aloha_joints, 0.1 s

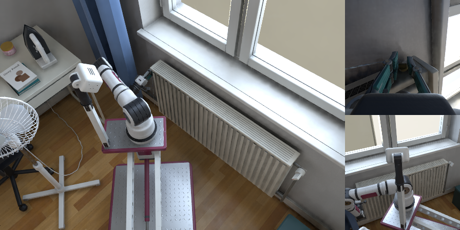R joints -35 87 -17 100 -98 93 116, 893 -43 630, 64 -69 33, -41 5 91, 22. Torso joints 205. Camera -540 -238 2184, 56 4 -83, -2 -100 -6
[-0.612, 1.526, -0.301, 1.752, -1.702, 1.628, 2.021, 0.19, 0.205]

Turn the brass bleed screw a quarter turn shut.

[-0.601, 1.423, -0.268, 1.851, -1.762, 1.515, 2.015, 0.00, 0.205]
